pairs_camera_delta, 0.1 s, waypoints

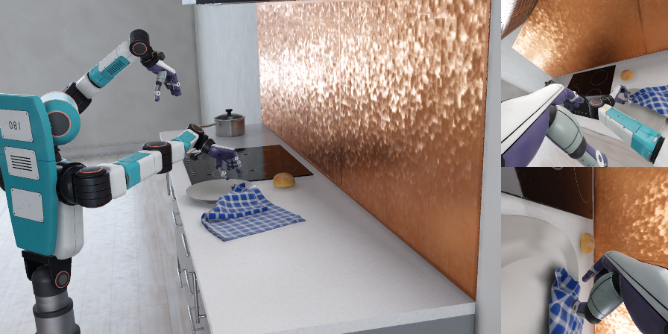R -65 32 2320, 36 83 -42, 88 -16 45, 20, tips 15 20 122, 15 74 123, 6 36 87, -9 32 78, -18 32 70. L -295 -257 2183, 5 97 26, -56 24 -80, 93, tips 15 10 122, 21 -103 119, 4 -105 123, -13 -106 119, -28 -102 98. Camera 1615, -5 -96 -26

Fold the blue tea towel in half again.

R: position x=+0 y=-10 z=-1 rotation rx=+0.0 ry=+0.3 rz=+0.1 grip=+5 thumb thumb_x=+0 thumb_y=-4 thumb_z=+0 index index_x=+0 index_y=+4 index_z=+0 middle middle_x=+0 middle_y=-1 middle_z=+0 ring ring_x=+0 ring_y=+0 ring_z=-1 little little_x=+0 little_y=+0 little_z=+1 | L: position x=+0 y=+0 z=+1
